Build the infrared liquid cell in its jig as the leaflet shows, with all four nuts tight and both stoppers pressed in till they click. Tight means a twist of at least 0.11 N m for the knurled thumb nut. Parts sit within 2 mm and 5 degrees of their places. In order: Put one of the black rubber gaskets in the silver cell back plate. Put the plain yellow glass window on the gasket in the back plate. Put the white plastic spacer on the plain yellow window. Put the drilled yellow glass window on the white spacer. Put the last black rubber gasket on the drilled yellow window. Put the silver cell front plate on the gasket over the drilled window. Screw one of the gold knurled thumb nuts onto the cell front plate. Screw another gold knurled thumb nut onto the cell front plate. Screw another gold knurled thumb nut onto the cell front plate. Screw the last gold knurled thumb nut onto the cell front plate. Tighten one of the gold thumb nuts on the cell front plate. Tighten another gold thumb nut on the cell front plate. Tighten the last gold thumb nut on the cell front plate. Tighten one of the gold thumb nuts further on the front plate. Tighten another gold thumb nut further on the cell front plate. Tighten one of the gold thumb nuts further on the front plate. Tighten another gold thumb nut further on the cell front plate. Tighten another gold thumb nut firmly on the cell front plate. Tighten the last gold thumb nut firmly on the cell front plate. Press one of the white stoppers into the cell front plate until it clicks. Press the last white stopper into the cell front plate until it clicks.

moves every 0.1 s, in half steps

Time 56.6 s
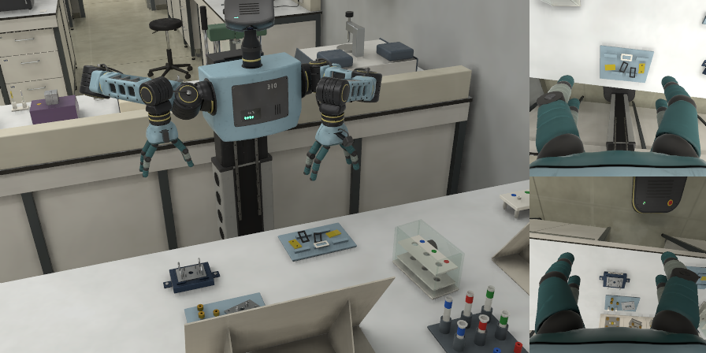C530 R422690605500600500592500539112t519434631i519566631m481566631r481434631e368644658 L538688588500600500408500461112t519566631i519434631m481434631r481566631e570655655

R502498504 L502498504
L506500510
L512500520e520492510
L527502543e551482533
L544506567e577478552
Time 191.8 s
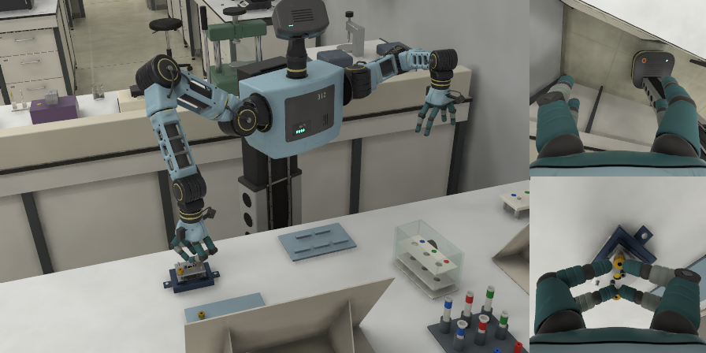C530 R442739557496600495581501442012t519485610i519514609m481509607r481491607e425624603 L634700678500600500419500442112t519566631i519434631m481434631r481566631e614667748

Rt500498500i500502500m500505500r500495500
Rm500504501r500496501
Rm500503502r500497502
R502500500498492500500m500502502
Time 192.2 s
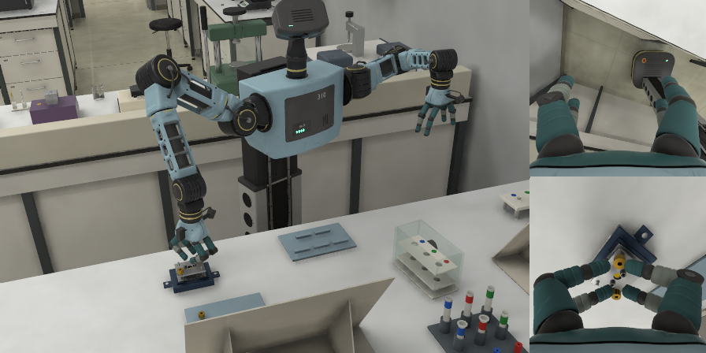C530 R442739557496600495581501442014t519484610i519515609m481513608r481486608e425624603 L634700678500600500419500442112t519566631i519434631m481434631r481566631e614667748

R508500494491452502500t500501499m500502501e494504509
R515502489484404504500r500499501e488508515
R521502489487366503500
R524500496491350502500r500499500
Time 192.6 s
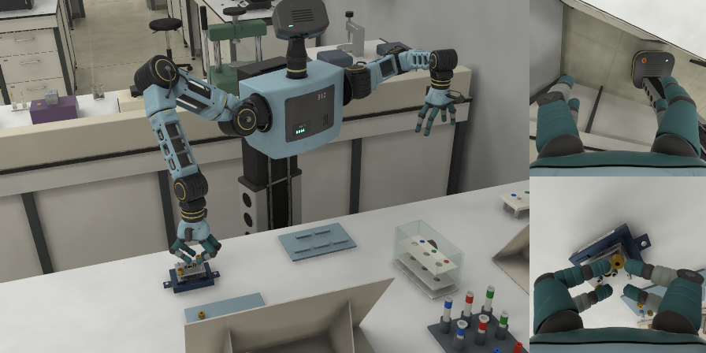C530 R444739555499599487599500488014t519485609i519515609m481515609r481486609e424625605 L634700678500600500419500442112t519566631i519434631m481434631r481566631e614667748

R524500502496344501500
R523500508498342500500
R521500514498342500500
R518500517498340500500
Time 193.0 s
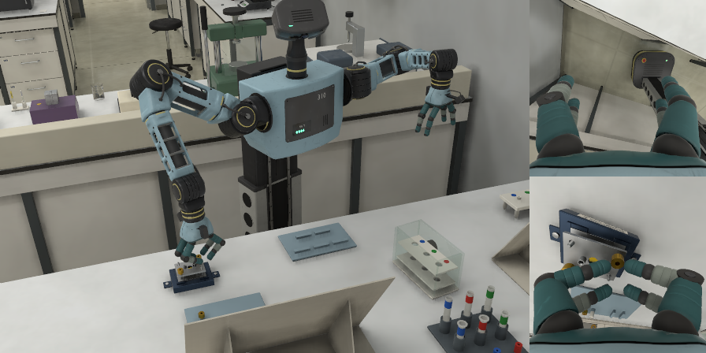C530 R448739557509599490574500567014t519485609i519515609m481515609r481485609e419629609 L634700678500600500419500442112t519566631i519434631m481434631r481566631e614667748

R515500522498340500500e467540523
R510500525500340500500e471540517
R505500528500340500500e476538513
R499500527500340500500
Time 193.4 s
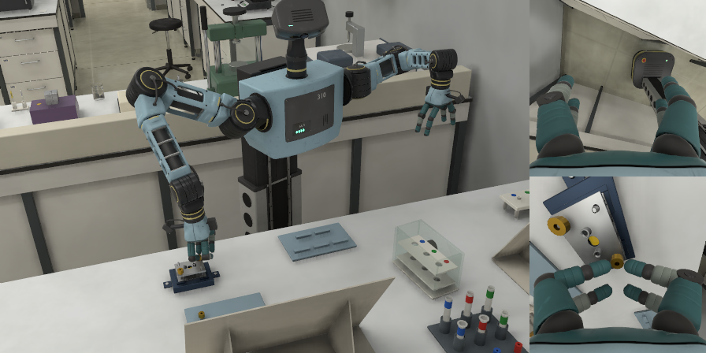C530 R449739561514599500496500600014t519485609i519515609m481515609r481485609e414635612 L634700678500600500419500442112t519566631i519434631m481434631r481566631e614667748

R494500525500340500500
R490498524500340500500
R482498520500340500500
R479500517500340500500
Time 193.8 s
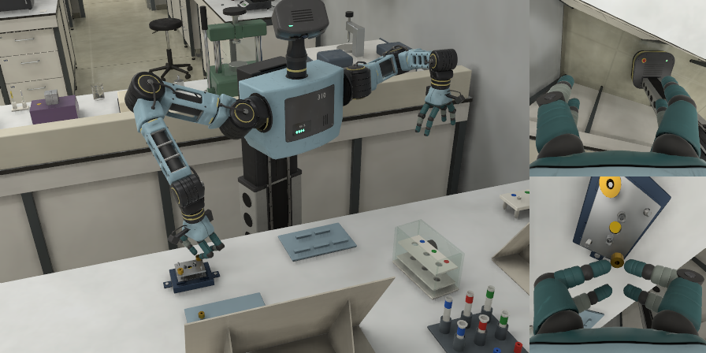C530 R448739564508599510421500561014t519485609i519515609m481515609r481485609e413639612 L634700678500600500419500442112t519566631i519434631m481434631r481566631e614667748

R477500511500342500500e495514495
R476500506500342500500e495514497
R473500499500342500500
R474500496500340500500
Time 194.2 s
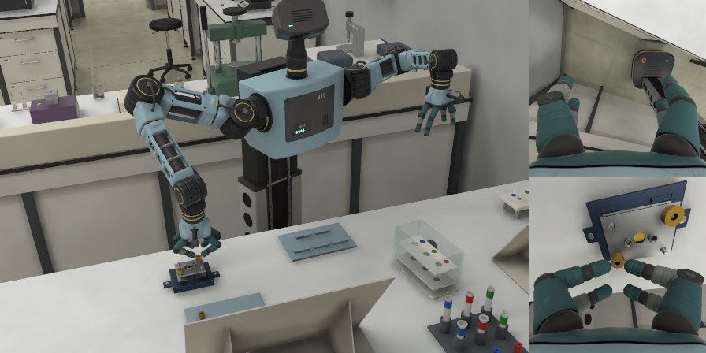C530 R443739565498599513402500479014t519485609i519515609m481515609r481485609e412640611 L634700678500600500419500442112t519566631i519434631m481434631r481566631e614667748

R476500490500340500500
R479498486500340500500
R484498482500342502500e499500504
R489498479500342502500t500505500i500495500m500495500r500505500
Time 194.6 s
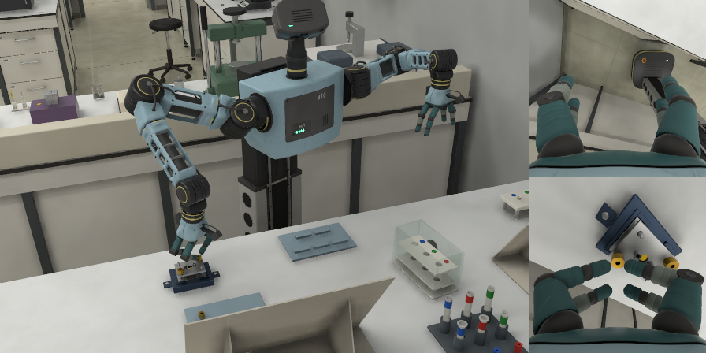C530 R440739563488599506454500411013t519485609i519515609m481515609r481485609e412640611 L634700678500600500419500442112t519566631i519434631m481434631r481566631e614667748

R494500476500342502500
R496500476500348500500t500505500i500495500r500505500
R499500481500384500500t500499500i500500499m500495500r500505500
R499500487500426500500t500499500i500501500m500495500r500505500
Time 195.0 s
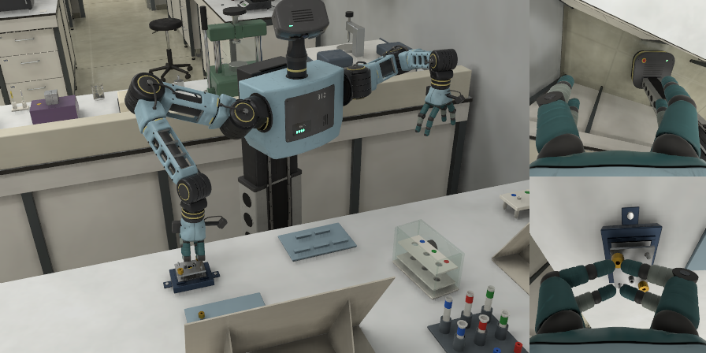C530 R440739559487599496528500404006t519489609i519511609m481509609r481491609e413639612 L634700678500600500419500442112t519566631i519434631m481434631r481566631e614667748

R500502494500462500500r500505500
R500500500500490500500r500502500
R498500508500540500500t500502499i500497498m500498498r500502498e496508501
R498500516500590500500t500503499i500496498m500497497r500502497
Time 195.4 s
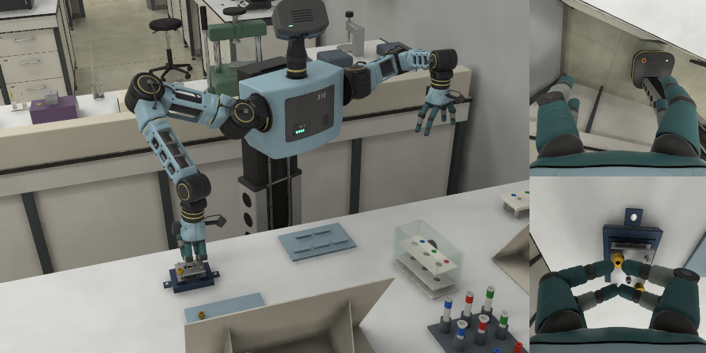C530 R440739559487599496528500404006t519489608i519511608m481507609r481493609e413639612 L634700678500600500419500442112t519566631i519434631m481434631r481566631e614667748

R500500523500630500500i500495498r500503497
R502500525500648500500t500503499i500495498m500497498
R508500525500654500500t500503498i500495497m500496497r500504497
R513500524502656500500t500504497i500494496r500505497e499506496
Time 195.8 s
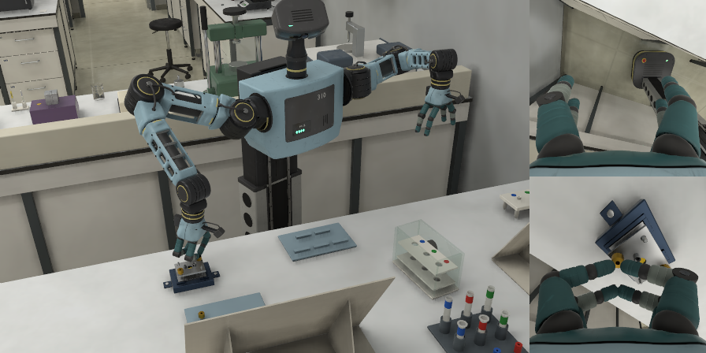C530 R440739563489599506451500413005t519490609i519511609m481506608r481494608e412640611 L634700678500600500419500442112t519566631i519434631m481434631r481566631e614667748

R517502521502656500500i500493496m500495497e496508499
R521502516502658500500t500505497i500493495r500506496
R524500512502658500500i500492495m500494496
R525500506500658500500
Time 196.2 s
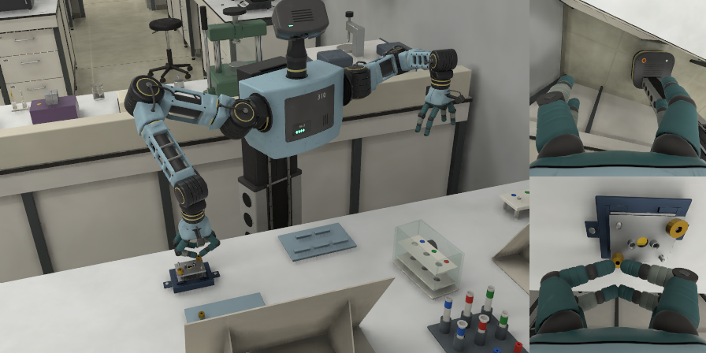C530 R444739565498599513402500480005t519490609i519511609m481506608r481494608e412641611 L634700678500600500419500442112t519566631i519434631m481434631r481566631e614667748

R525502500500656500500
R524502496500656500500e500494506
R521502489502658499500e500494506
R518500486502658499500e502492507
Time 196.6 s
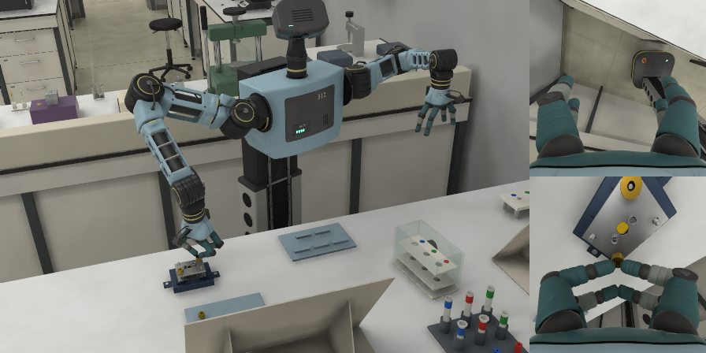C530 R448739564509599510421501561005t519490609i519511609m481506608r481494608e412640612 L634700678500600500419500442112t519566631i519434631m481434631r481566631e614667748

R515500481500658498500e507486504
R512502478500658500500e510480502
R506502477500658500500e513476499
R500502475500658498500e516472494
